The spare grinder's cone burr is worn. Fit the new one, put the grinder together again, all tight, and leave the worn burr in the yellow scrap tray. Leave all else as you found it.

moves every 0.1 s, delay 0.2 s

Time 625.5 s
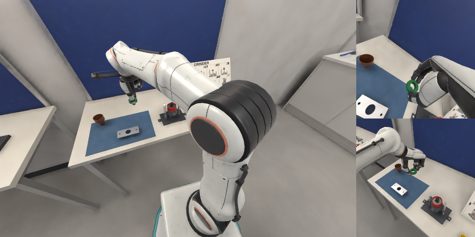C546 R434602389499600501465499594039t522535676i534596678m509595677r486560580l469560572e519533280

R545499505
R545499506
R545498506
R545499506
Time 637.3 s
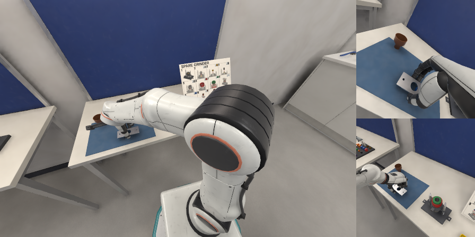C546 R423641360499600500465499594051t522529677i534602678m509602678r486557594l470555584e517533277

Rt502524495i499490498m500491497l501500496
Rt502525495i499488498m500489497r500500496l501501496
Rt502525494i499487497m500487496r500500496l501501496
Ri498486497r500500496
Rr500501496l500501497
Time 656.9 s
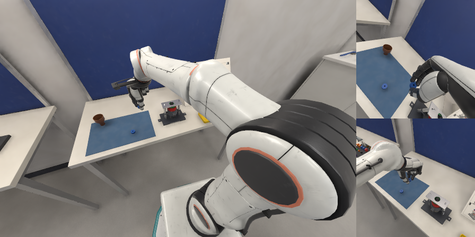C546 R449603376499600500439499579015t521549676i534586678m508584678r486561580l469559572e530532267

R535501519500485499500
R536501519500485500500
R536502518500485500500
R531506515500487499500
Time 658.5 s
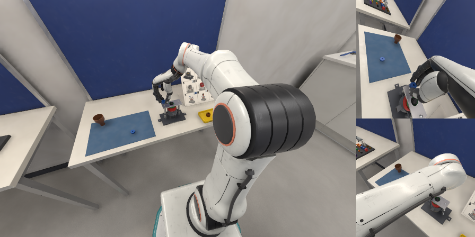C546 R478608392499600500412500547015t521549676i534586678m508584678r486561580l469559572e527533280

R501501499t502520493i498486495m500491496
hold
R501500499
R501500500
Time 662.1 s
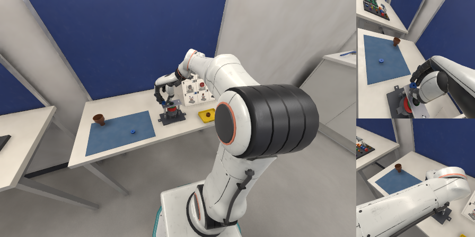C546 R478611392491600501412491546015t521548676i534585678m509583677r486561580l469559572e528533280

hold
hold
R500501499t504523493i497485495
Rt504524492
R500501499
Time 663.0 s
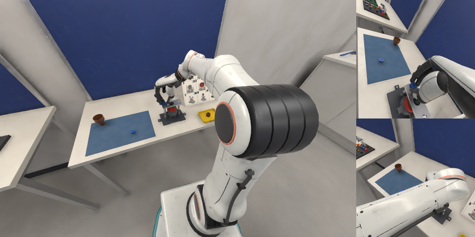C546 R478612392491600501412491547015t521548676i534585678m509583677r486561580l469559572e528533280

R500501499501518500500
R500501498501519500500
R500501498501519500500
R500501499501518500500
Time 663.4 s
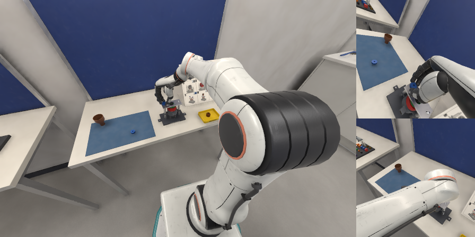C546 R478612392491600502421492561015t521548676i533585678m509583677r486561580l469559572e529532273

R500501499501517500500
R500501499500516500500
R500501499500516500500
R500501499501515500500
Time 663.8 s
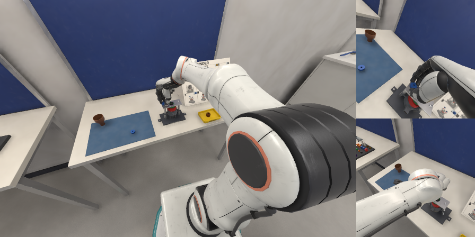C546 R478612392492600505443491582015t521548676i533585678m509583677r486561580l469559572e530532266

R499501499501515499500
R499501499500515499500
R499501499500516500500
R499501499501516500500
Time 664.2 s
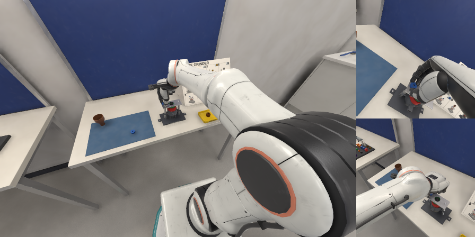C546 R478612392493600507463491593015t521548676i533585678m509583677r486561580l469559572e531532263

R499501499501516499500
R499501499500518499500
R499501499500520500500
R499501499500521500500
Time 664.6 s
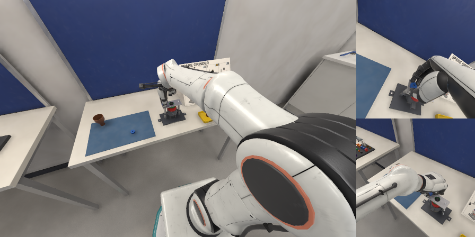C546 R478612392495600508486491599015t521548676i533585678m509583677r486561580l469559572e532532262

R499501499500522499500
R499500499500524499500t504523492
R499500499500525499500
R499500500500524499500
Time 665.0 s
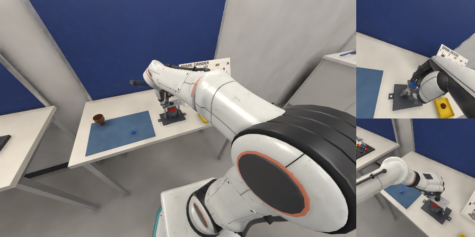C546 R478612392497600509513491599015t521548676i533585678m509584677r486561580l469559572e531532265

R499500500500524499500
R499500500500524499500
R499500500500524499500
R499500500499525500500
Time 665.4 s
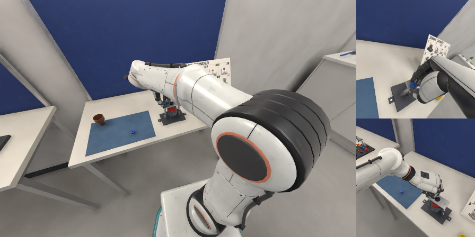C546 R478612392501600510547491588015t521548676i533586678m509584677r486561580l469559572e525532273

R500501500499525500500
R500501500499524499500
R500500500499524499500
R500501500500525500500t503522493i498483494
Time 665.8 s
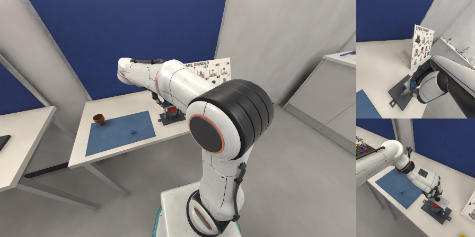C546 R478612392504600509576491564015t521548676i533586678m509584677r486561580l469559572e517534283

R500500500500525500500
R500500500499524499500
R500501501499523499500
R501500500499519500500
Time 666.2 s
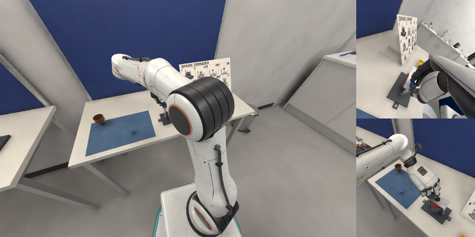C546 R477612392507600507595491529014t521549676i534585678m509584677r486561580l469559572e508539294

R501500500499514500500
R501501499500508500500
R501500499500503500500
hold
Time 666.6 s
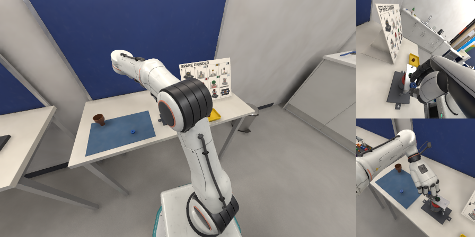C546 R477612392509600503600491501014t521549676i534585678m509583677r486561580l469559572e502544303

hold
Rt503517495i497487495m500493497
Rt501506499i499496499m500498499
Rt500499500i500501500m500501500
Rt500499500i500501500m500501500
Rt500498500i500502500m500502500
Rt500498500i500502500m500502500
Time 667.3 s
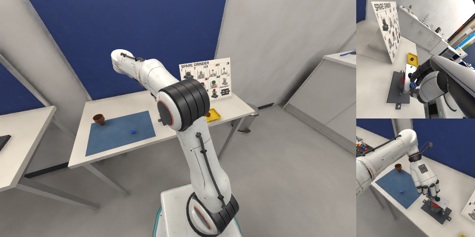C546 R477612392509600503600491499016t520548677i534586678m509584677r486561580l469559572e502544303

Rt500495500i500505500m500506500r500499502l500499502
Rt501492500i499509500m500510500r500496505
Ri499506500m500507500r500497509l501497507
Rr500499506l501498504
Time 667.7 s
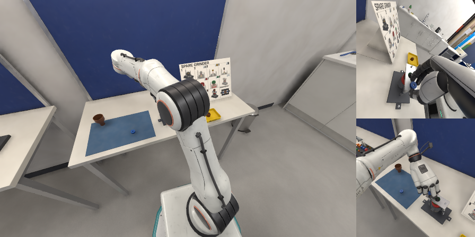C546 R477612392509600503600491499023t520544676i535590678m509588678r486560580l469559573e502544304

R502499500500500501500r500500504l501497505
R503499500499500505500r500500503l501498504
R505498501497499508500
R504497501498494506500r500500503l501500503
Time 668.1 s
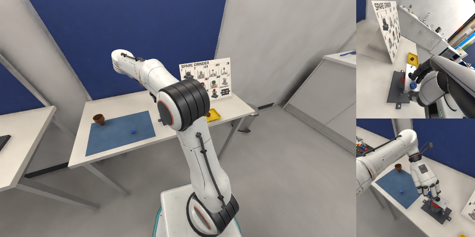C546 R477612392508600503600492499036t521538676i534596678m509595678r486557589l470555580e502544304

R502498500499488503500r500500503
R500498499500481501500r500500503l500501502
R501498499501476500500
R501498498501473500500l500501501
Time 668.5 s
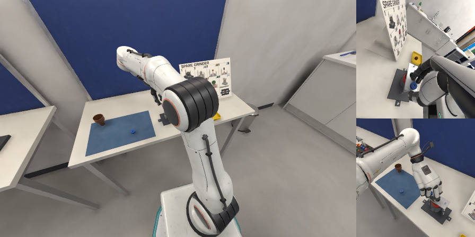C546 R478612393500600500599500512036t521538676i534596678m509595678r486557593l470554583e506542301

R501498498501472500500
R501498499501473500500
R501498499501473501500
R501499499501472501500
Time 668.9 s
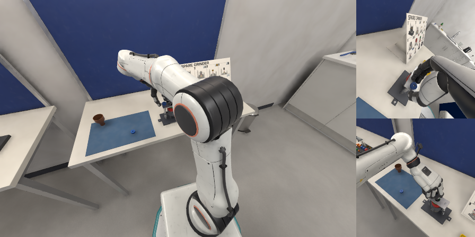C546 R478612392501600500587499549036t521538676i534596678m509595678r486557594l470555585e512537291

R502498499501473501500
R502498499501473501500
R501498499501473501500
R501499500501473501500
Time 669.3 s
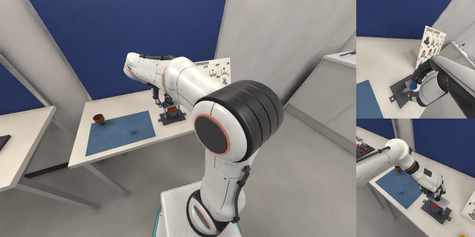C546 R477612393500600500560500580036t521538676i534596678m509595678r486557594l470555585e520533281

R501499500501473501500
R502498499501473501500
R502498499501474501500
R502498500501476501500
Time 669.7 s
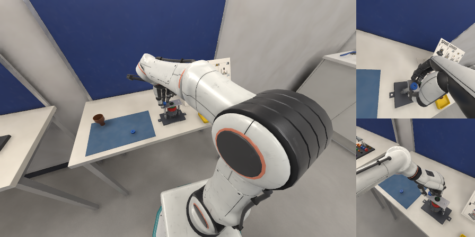C546 R477612392500600499527500596036t521538676i534596678m509595678r486557594l470555585e527532273

R501499500501478501500
R501499499501480501500
R502499499501481501500
R502499499500483501500
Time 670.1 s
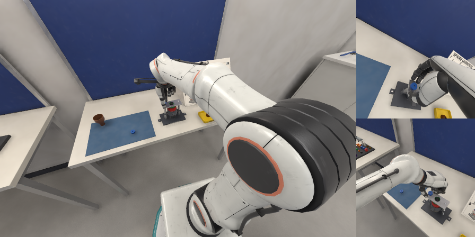C546 R477612392500600500487500599036t521538676i534596678m509595678r486557594l470555585e529532268

R501499500500484501500
R501500500500483501500
R501500500500483501500
R501500499500483501500
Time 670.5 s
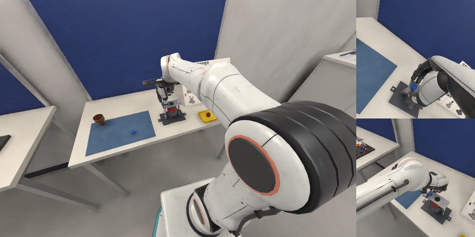C546 R477612392500600500461500592036t521538676i534596678m509595678r486557594l470555585e530532267

R501499499500483501500
R501499500500482500500
R501499500500481500500
R501500500499480501500
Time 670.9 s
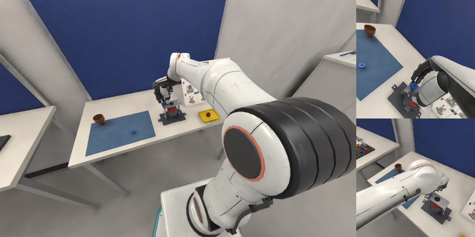C546 R477612392500600501441499581036t521538676i534596678m509595678r486557594l470555585e529532270

R501499500499479501500
R501500500499477501500
R501500500499475500500
R501500500499474500500
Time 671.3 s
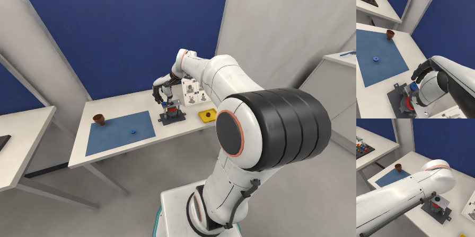C546 R477612392500600501417499556036t521538676i534596678m509595678r486557594l470555585e528532276

R500500500499474500500
R501500499499473500500
R501500499498473500500
R501500499498474500500
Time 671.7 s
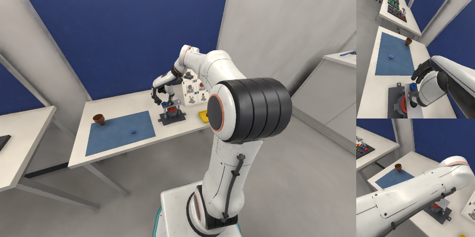C546 R478612392500600501403499524036t521538676i534596678m509595678r486557594l470555585e527534287

R501501500498473500500
R500500499499473500500
R500500499499474499500
R500500499498478499500
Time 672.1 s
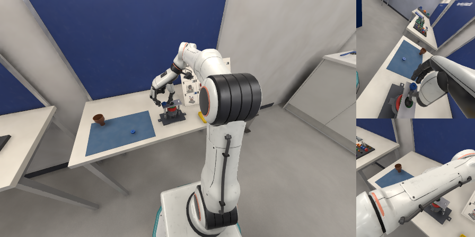C546 R478612392499600501402499478036t521538676i534596678m509595678r486557594l470555585e525538300

R501501499498484499500
R501500499498492499500
hold
hold
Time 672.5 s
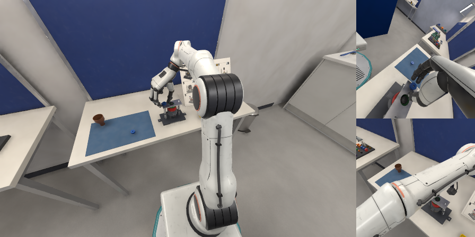C546 R477615393499600500413499451036t521538676i534596678m509595678r486557594l470555585e521546312

hold
hold
Rt500503500i500497500m500498500
Rt500505500i500495500m500496500
Ri500495500m500496500
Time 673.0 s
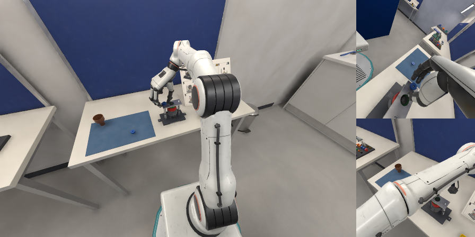C546 R478612392499600499413499451036t521538676i534596678m509595678r486557594l470555585e522544312

Rt500504500i500495500m500496500
Rt500504500i500495500m500496500
Rt500504500i500495500m500496500
Rt500499500i500494500m500496500
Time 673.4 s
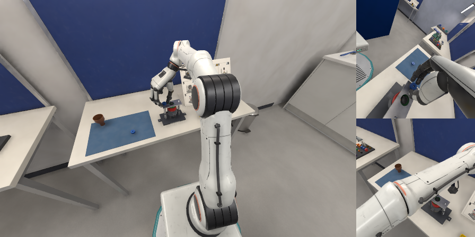C546 R478612392500600499413499451026t521542677i534590678m509590678r486557594l470555585e522544312

Rt500498500i500494500m500496500
Ri500494500m500496501
Ri500500499m500496501
Rm500495500
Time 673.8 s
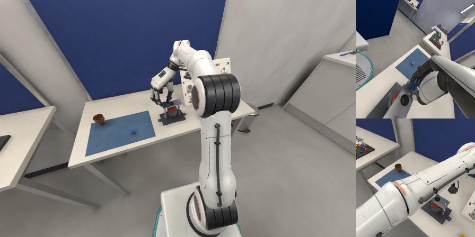C546 R478612392500600499413499451020t521542677i534583679m509585678r486557594l470555585e522544312

R502500499t500506499i499495499m500497499
R502500499501501500500t501515496i498490498m500494496r500500496l500501497
R502500499501506500500t502521494i498487497m500491495l501500496
R502500499500511500500t503525492i497486495m499488494r500500496l501501496
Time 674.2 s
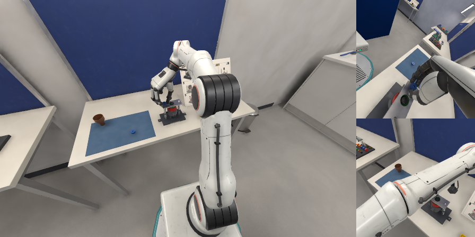C546 R478612392499600499413499451018t521543677i534582678m509582679r486557594l470556584e522544312

R502500500500518500500t504527491i497485494m499487494r500500496l501501496
R502500499500524500500r500500496
R502499499501527500500r500501496l500501497
R502499499501528500500r500501496l500501497
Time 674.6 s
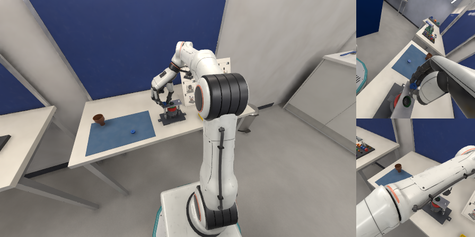C546 R478612392500600499405499470014t520545676i534581678m509582678r486557588l471557579e523541307

R502499498501527500500
R502499498502527500500r500501496l500501497
R502499498502527500500
R502499498501527500500t506525492i496485494r499501497l500501497
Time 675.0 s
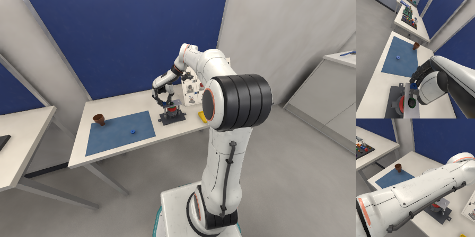C546 R478612392500600498400500510014t519545676i535580678m509582678r486558584l470558575e526536295

R501499499501526500500
R501499498502525500500i496484494r499502498
R501499498502524500500
R501499498501523500500
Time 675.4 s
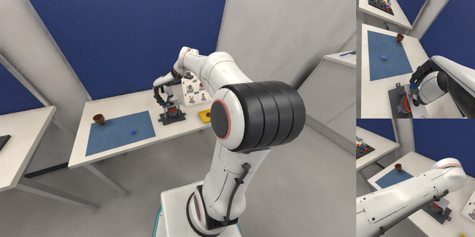C546 R478612392499600498410500543014t520545676i535581678m509581678r486559580l469559572e527533283

R501499498501521500500
R501499498501520499500
R501499498501519499500
R500499498500518500500
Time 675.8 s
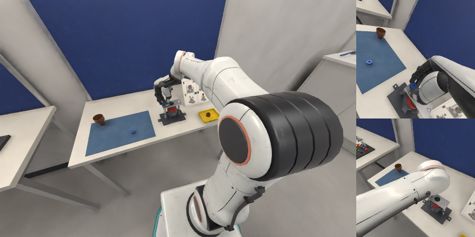C546 R478612392499600500432499574014t521546676i535581678m509581678r485560579l469559572e528532273

R500499498500517500500
R500499498500516499500t505525492i496483494m500489495
R500499498501516499500
R500500498500516499500
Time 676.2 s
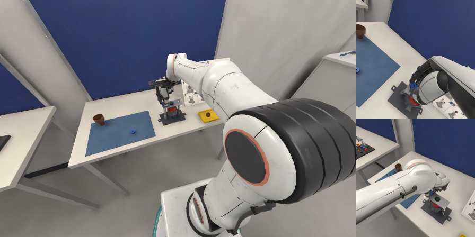C546 R478612392499600500454500589014t521546676i535581678m509581677r485560579l469559572e529532269

R500500498500517500500
R500500498500517500500
R499499498500518499500
R499499498500520499500
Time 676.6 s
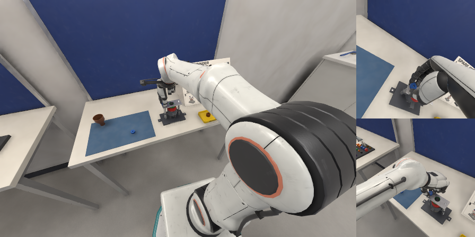C546 R478612392499600500478499597014t521546676i535581679m509581678r485560579l469559572e530532267

R499500498500521499500
R499500498500523500500t507525492i495483493m499489495
R499499499499525500500
R499499499499526499500
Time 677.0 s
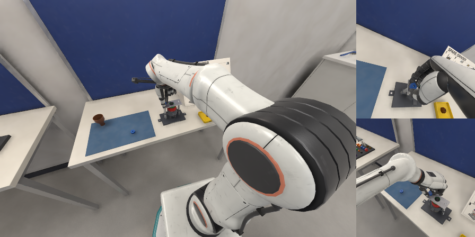C546 R478612393499600501508499600014t520546676i535580679m509581678r485560579l469559572e529532268

R499500499499527499500
R499500499500527499500
R499500499500527499500
R499500499499526500500
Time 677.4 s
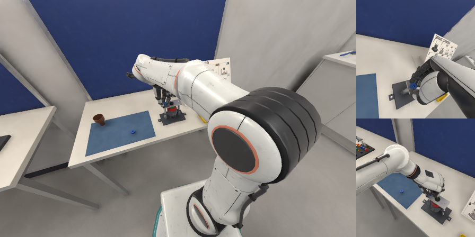C546 R478612393499600501541499591014t521545676i535581679m509581678r485560579l469559572e525532274

R499500499499527500500
R499500499499527500500
R499500499499526500500i495481493m500491496
R498500500498527500500
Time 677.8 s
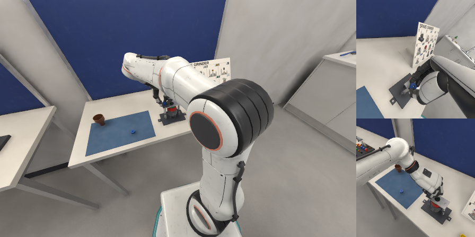C546 R478612393500600502577499564014t522545676i535581679m509581678r485560579l469559572e518534283

R498500500498527500500
R499500500499527500500
R499500500499526500500
R499500500499525500500
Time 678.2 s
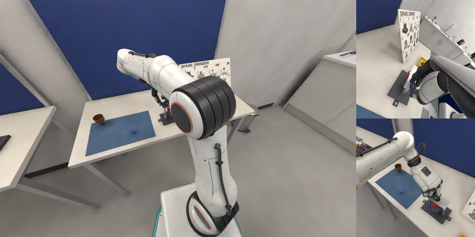C546 R478612393500600501596499528015t522545676i534582679m509581678r485560579l469559572e510538293

R499500500499521500500
R499500500499516500500
hold
R499500500500503501500
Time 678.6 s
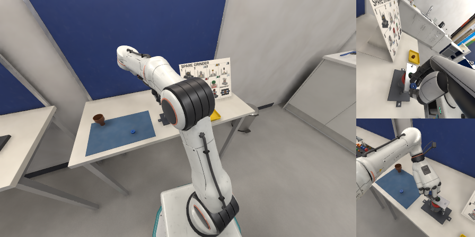C546 R478612393501600501600499495015t522546676i534582679m509582678r485560579l469559572e504543303

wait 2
Rt504519495i497484494m500493497
Rt501506498i499495498m500497499l500500501
Rt500499500i500501500m500501500l500500501
Rt500499500i499501500m500501500l501500500
Rt500498500i499501500m500501500l501500500
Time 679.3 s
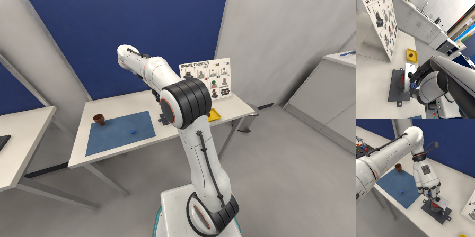C546 R478612393501600501599499490015t522545676i534582679m509582678r485560579l469559572e503545306

Rt500498500i499501500m500502500
Rt500494500i499506499m500507499r500499502l500499502
Rt500491500i500514499m500512499r501496505l500500504
R501499499t500494500i500514498m500511499r500498508l500499505
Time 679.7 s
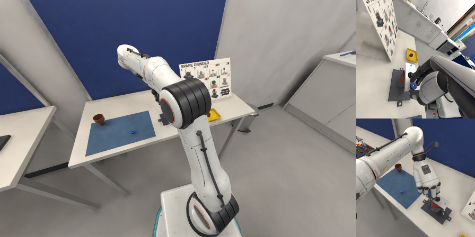C546 R478612393501600501599499490022t521543676i534586679m509586678r485560580l469559572e503545306

Rt500499500i500506499m500505500r500499505l502496506
Ri500498500m500500501r500500503l501497507
Rm500498501r500500503
R502499499500499500500r500500503
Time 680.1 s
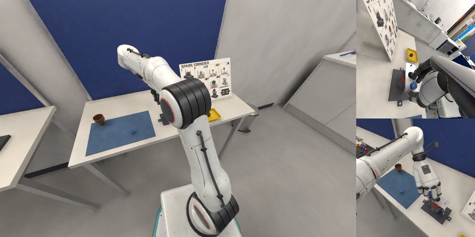C546 R478612393501600501599500490040t521537676i533598678m509597677r486558587l470556579e503545305

R501498499500494500500r500500503l501500502
R501498499500488500500r500500503
R501499498500481500500r500500503
R501499499500476500500
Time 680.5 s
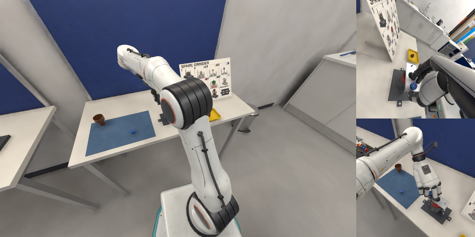C546 R476615394501600500600499496037t521537676i533595678m509595678r486557591l470556584e503547306

R501499499500474500500
R501498499501474500500r500500501
R501498498501473501500
R501498498501473501500
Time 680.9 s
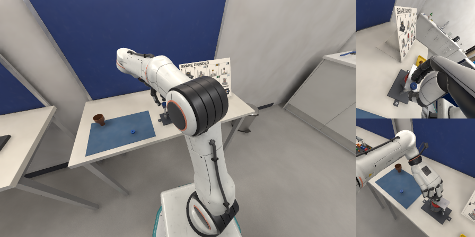C546 R478612393501600500595499531037t521537676i533595678m509595678r486557593l470555584e508539296

R501498499501474501500
R501499499501474500500
R501499499501474500500
R501498499501474501500
